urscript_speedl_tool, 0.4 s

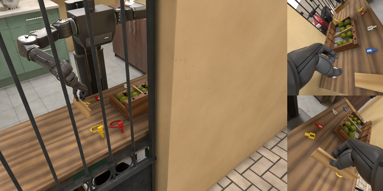R -353 700 977, -21 97 -15, 78 26 56, 3, tips 12 30 104, 20 45 106, 6 46 105, -8 35 48, -18 35 43. L 159 651 1362, 0 100 0, 41 1 91, 31, tips 13 -18 104, 20 -61 106, 5 -61 105, -8 -34 55, -18 -33 50. Base. Camera 841, -2 57 82, 100 3 0

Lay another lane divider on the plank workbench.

speedl(in_tool([0.005, -0.172, 0.136, 0.19, 0.01, 0.00]), a=5) # right
rq_move(255) # right
set_thumb([0.000, 0.000, 0.000]) # right
set_index([0.000, 0.000, 0.000]) # right
set_middle([0.000, 0.000, 0.000]) # right
set_ring([0.000, 0.002, -0.003]) # right
set_little([0.000, 0.000, 0.000]) # right
speedl(in_tool([0.000, 0.000, 0.000, 0.00, 0.00, 0.00]), a=5) # left
rq_move(157) # left
set_thumb([0.000, 0.000, 0.000]) # left
set_index([0.000, 0.000, 0.000]) # left
set_middle([0.000, 0.000, 0.000]) # left
set_ring([0.000, 0.000, 0.000]) # left
set_little([0.000, 0.000, 0.000]) # left
set_base([0.000, 0.000, 0.000])
